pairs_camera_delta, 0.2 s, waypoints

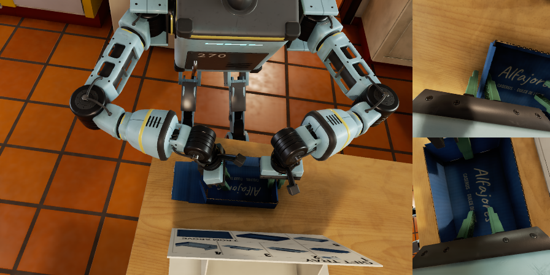R 57 129 1044, 35 55 76, -4 82 -57, 30. L 203 139 1049, -1 57 82, -100 -4 1, 15. Base. Camera 942, 9 -57 -82

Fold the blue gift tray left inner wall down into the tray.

R: position x=-1 y=+6 z=+10 rotation rx=+0.3 ry=-0.5 rz=+0.4 grip=+1 | L: position x=+1 y=+2 z=+0 rotation rx=+0.1 ry=+0.0 rz=+0.0 grip=-1 | base forward=+0 left=+0 turn_left=+0.0
